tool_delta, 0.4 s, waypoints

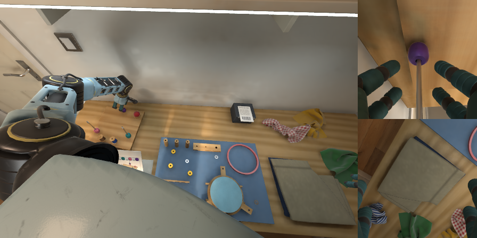R 542 427 5, 0 100 0, -52 0 85, 112, tips 19 -66 131, 19 66 131, -19 66 131, -19 -66 131. L -370 679 537, -41 90 10, -24 0 -97, 38, tips 18 27 131, 19 -27 131, -19 -27 131, -19 27 131. Base. Head 29 57. Camera 759, 0 84 54, 100 0 0

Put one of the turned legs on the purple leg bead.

R500500500500500500500i500500500r500500500 L611529393496513490499t500500500i500500500m500500500r500500500 B500500500 E500499
